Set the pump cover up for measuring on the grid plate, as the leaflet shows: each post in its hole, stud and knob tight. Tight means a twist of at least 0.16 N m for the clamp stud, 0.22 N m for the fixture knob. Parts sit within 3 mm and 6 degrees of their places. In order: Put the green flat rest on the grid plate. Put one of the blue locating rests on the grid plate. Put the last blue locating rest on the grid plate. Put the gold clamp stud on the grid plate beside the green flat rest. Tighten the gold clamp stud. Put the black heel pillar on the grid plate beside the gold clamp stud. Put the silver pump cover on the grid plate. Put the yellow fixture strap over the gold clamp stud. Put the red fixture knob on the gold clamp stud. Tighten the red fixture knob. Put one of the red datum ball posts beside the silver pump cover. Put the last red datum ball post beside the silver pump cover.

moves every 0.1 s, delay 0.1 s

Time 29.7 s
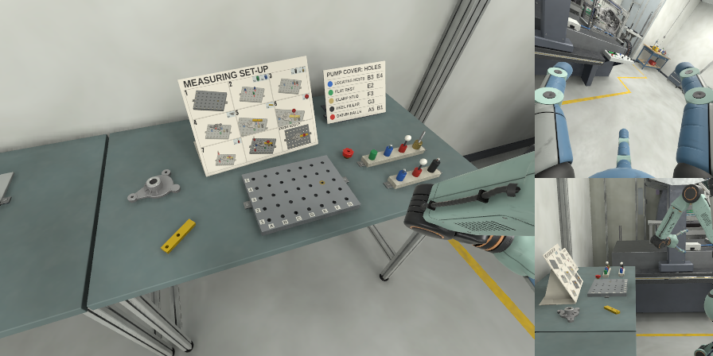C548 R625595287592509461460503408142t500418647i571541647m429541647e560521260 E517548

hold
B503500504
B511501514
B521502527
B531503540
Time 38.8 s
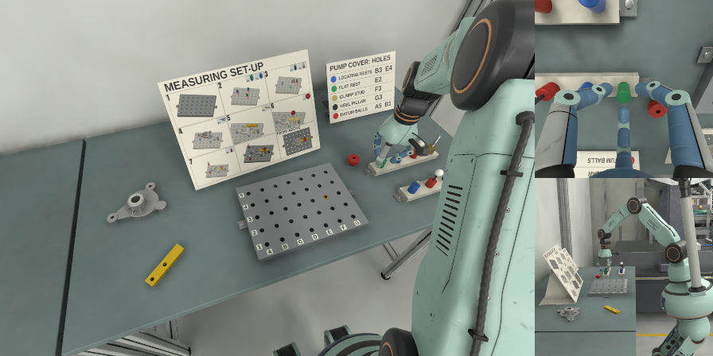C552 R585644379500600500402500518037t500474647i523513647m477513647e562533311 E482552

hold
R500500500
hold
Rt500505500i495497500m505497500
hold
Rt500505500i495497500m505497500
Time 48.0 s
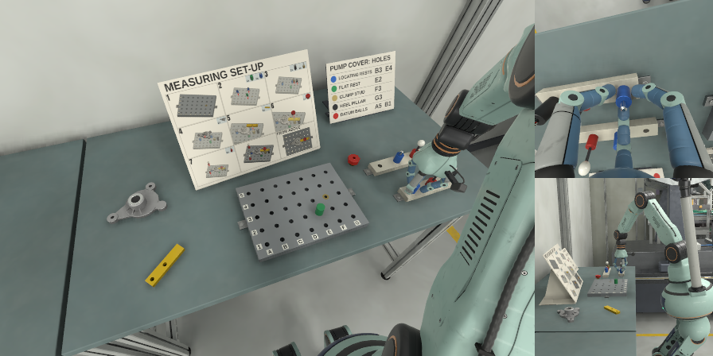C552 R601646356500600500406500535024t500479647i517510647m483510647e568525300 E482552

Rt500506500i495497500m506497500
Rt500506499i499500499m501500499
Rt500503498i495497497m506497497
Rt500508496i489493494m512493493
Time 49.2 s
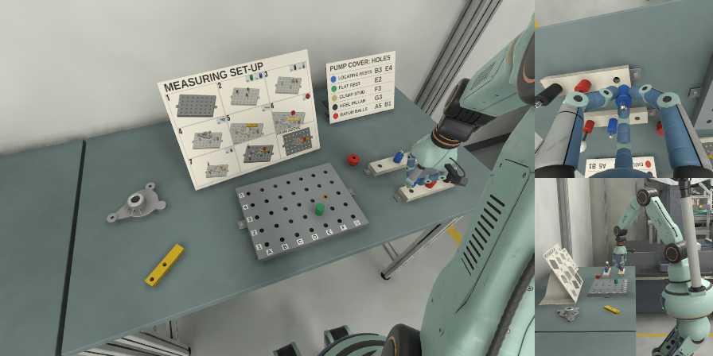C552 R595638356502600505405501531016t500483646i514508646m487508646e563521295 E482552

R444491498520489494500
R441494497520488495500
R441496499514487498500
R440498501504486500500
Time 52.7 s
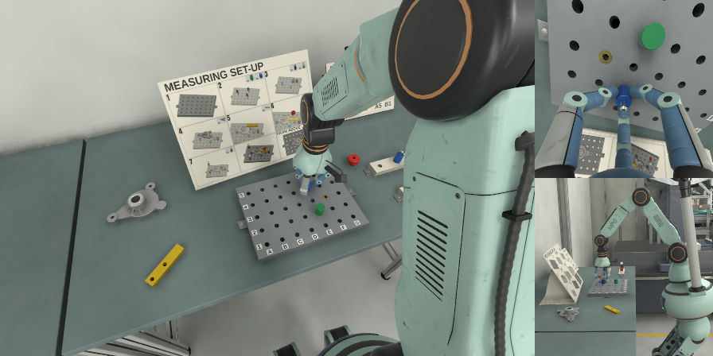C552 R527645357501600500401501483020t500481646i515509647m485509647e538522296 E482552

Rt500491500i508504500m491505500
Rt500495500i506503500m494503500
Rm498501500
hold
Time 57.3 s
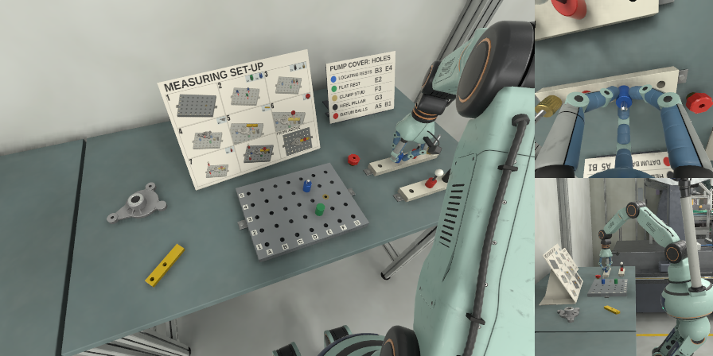C552 R599645384500600500406500535017t500484646i514508646m485508646e569539315 E482552

R488472494502497499500i490494495m512494494
R475471488505495498500t500511495i488493494m514493493
R462475481510493497500t500509496i490494495m512494494
R453479475515491496500
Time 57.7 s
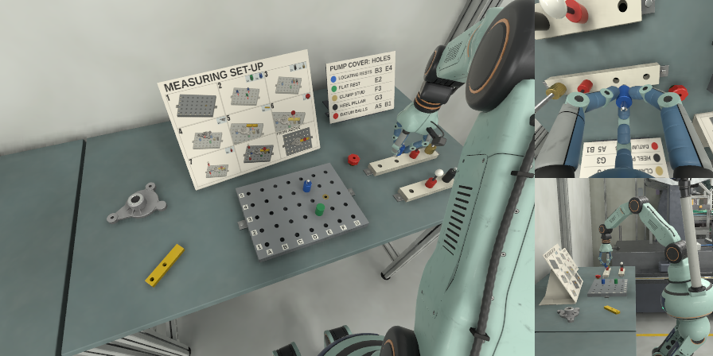C552 R593634382502600504405500531017t500484646i514508646m485509646e564531307 E482552

R448484473518490496500t500510496i489493494m512493494
R446489472518490496500t500511495i487493493m514492493
R446492472517489497500t500512494i485492492m516491491
R447495473513488499500t500513493i485491491
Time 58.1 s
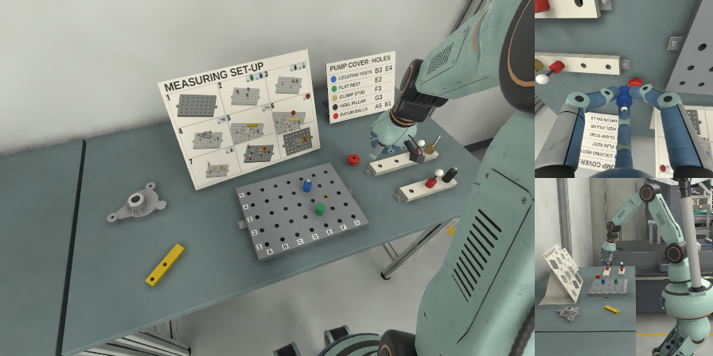C552 R568626370505594534401500514017t500485646i514509646m485509646e549512280 E482552

R448497473507488500500
R446498474501488501500t500512494
R445500475495487501500
R445502475489487501500
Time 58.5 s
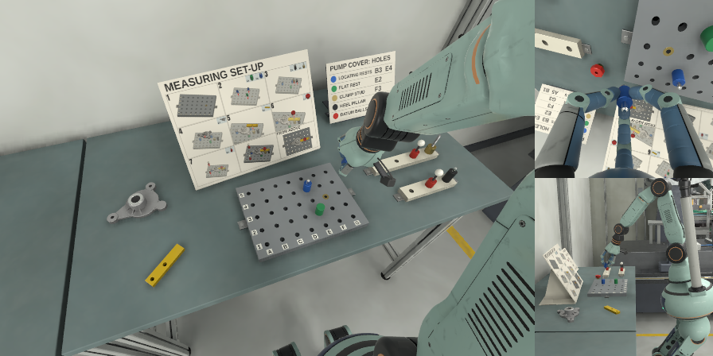C552 R548625359500590543400500499016t500485646i514509646m486509646e546509269 E482552

R445504476483488500500
R446506477481489499500
R449509478480489497500
R454511480482491497500
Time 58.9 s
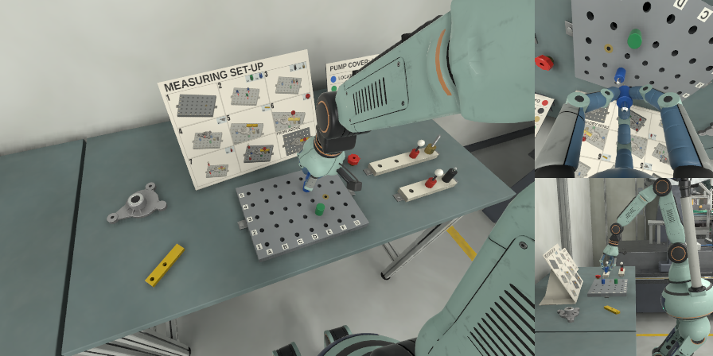C552 R524626347495597523402500481016t500485646i514509646m486509646e543509269 E482552

R459513483486493497500
R467515486490494498500
R475518489494495498500i484492491m517491490
R484520493497497499500
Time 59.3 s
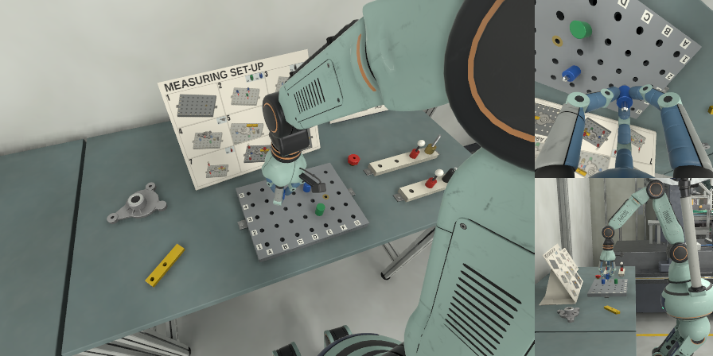C552 R506632339499600503405500470016t500485646i514509646m486509646e536513278 E482552

R493519497t500508497i489495495m512494494
R498514499499499501500t500508496
hold
hold
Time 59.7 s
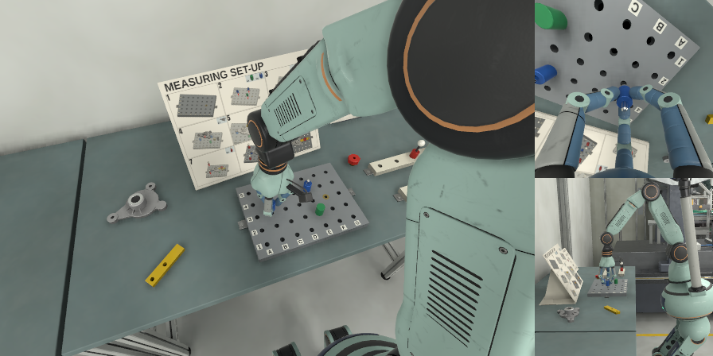C552 R502640337500600500406500467017t500485646i514509646m486509646e532516283 E482552

hold
R501501501
R501503501
R501505501
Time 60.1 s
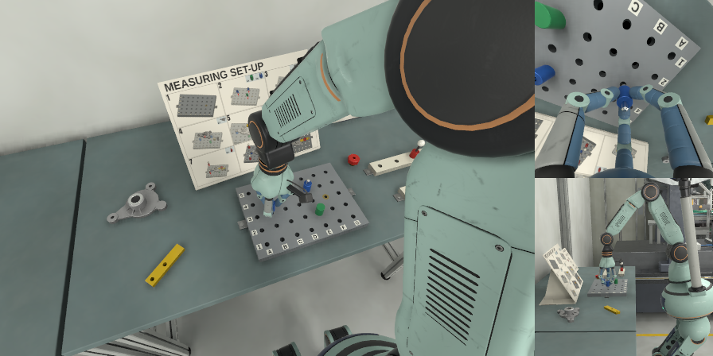C552 R502640337500600500406500466017t500485646i514509646m486509646e532516284 E482552

R501505501
R501505500
R500505500
R500505500
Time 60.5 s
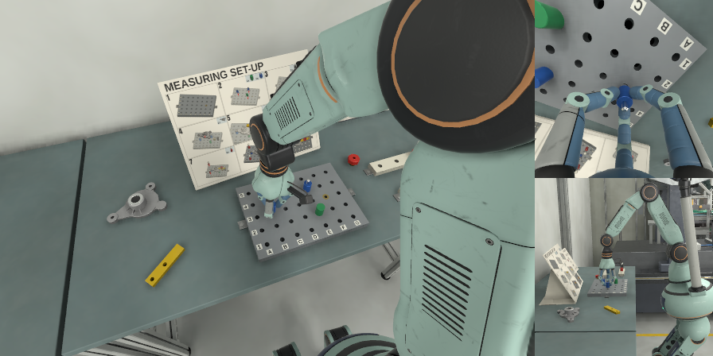C552 R502643337500600500406500466017t500485646i514509646m486509646e532517286 E482552

R500505500
R500505500
R500505500
R500504500
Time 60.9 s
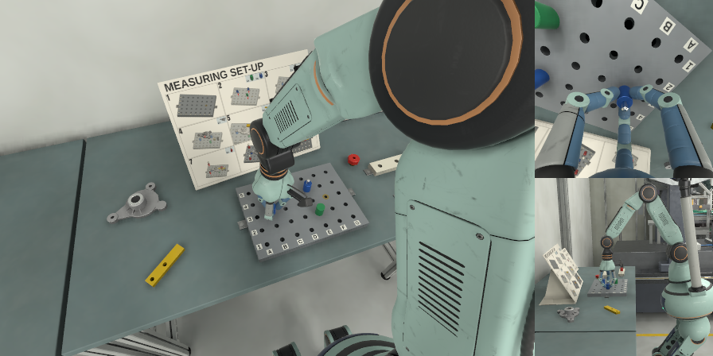C552 R502645337500600500406500466017t500485646i514509646m486509646e531517287 E482552

hold
Rt500509496i488494494m513494493
Rt500511495i486493493m515493492
Rt500512494i485492491m516492491
Rt500506497i492496496m508496496
Rt500499500i500500501m500500501
Rt500498500i502501500m498501500
Rt500496500i504502500m496502500
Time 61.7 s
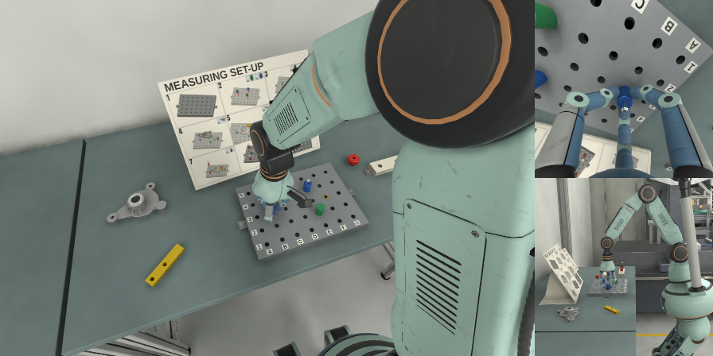C552 R502645337500600500406500466019t500484646i515510647m485510647e531518287 E482552

Rt500489500i509505499m491505499
Rt500489500i509505500m491504500
Rt500493500i506503500m495502500
hold
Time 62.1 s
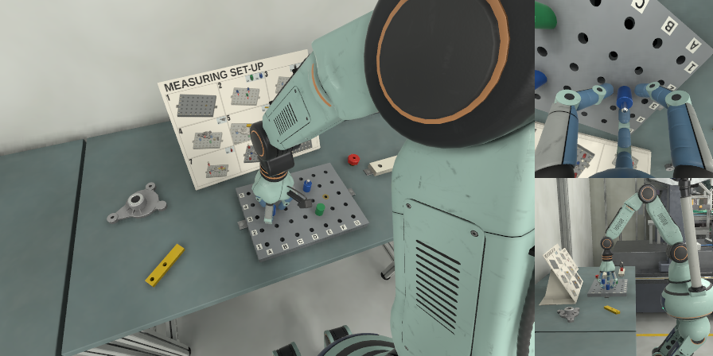C552 R502646337500600500406500466038t500473646i523514646m477514646e531518287 E482552

Ri500499500
R500499500
R500494500
R500487500
R502479501
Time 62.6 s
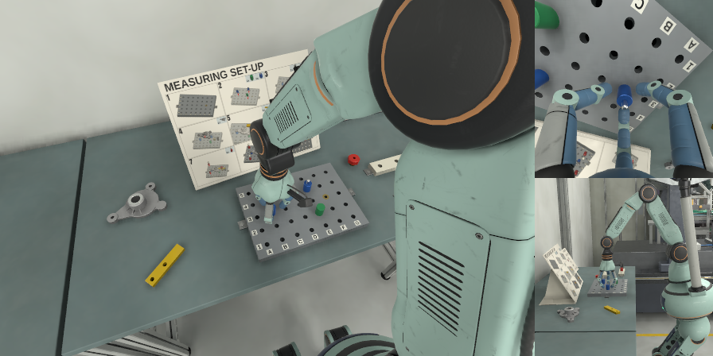C552 R502644337500600500406500466039t500473646i524514646m476514646e531517286 E482552

R507472503500501500500
R519472508502502500500
R535478515505502501500
R546485520509503502500
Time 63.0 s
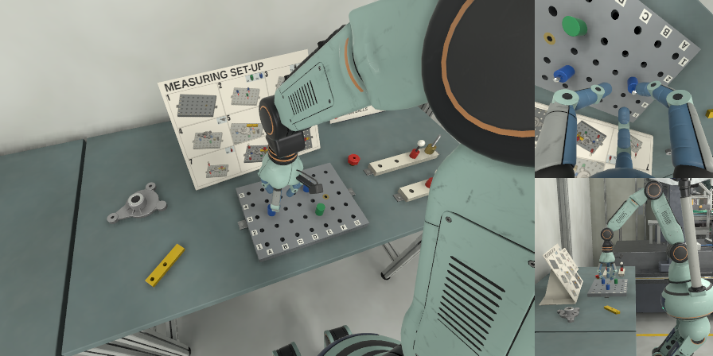C552 R508632340499600503405500468039t500473646i524514646m476514646e536513280 E482552

R552489522512504502500
R554491522515504502500
R553493522517504500500
R553495522517505498500
